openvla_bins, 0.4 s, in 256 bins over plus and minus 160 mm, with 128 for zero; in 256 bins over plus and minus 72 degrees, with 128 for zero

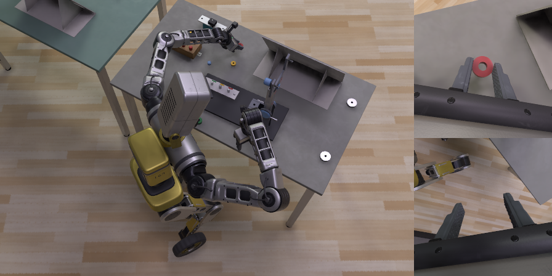R 159 20 1652, 1 44 90, 88 -43 20, 66. L 169 -489 2207, 58 4 81, 47 80 -37, 33. Base. Camera 1826, -1 -44 -90

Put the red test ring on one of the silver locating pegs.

128 128 128 128 128 128 153 107 167 96 126 137 156 0 128 128 128
